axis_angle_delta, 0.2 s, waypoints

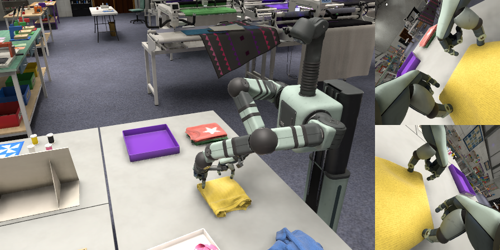R 390 -17 40, 0 0 -100, 76 -66 0, 30, tips 13 10 104, 13 68 105, 5 36 62, -8 34 55. L 508 18 42, 0 0 -100, -2 100 0, 30, tips 12 -10 104, 13 -69 105, 6 -36 62, -8 -34 56. Base. Camera 734 1169 893, -13 -89 -44, -99 16 -3

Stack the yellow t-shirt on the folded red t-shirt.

right position: 0.1 0.1 -0.7; gripper: 3.0; thumb: 0.0 0.0 0.0; index: 0.0 0.0 0.0; middle: 0.0 0.0 -0.1; ring: 0.0 0.0 0.0
left position: 0.0 0.0 -0.7; gripper: 3.0; thumb: 0.0 0.0 0.0; index: 0.0 0.0 0.0; middle: 0.0 0.0 -0.1; ring: 0.0 0.0 0.0
base: 0.0 0.0 0.0
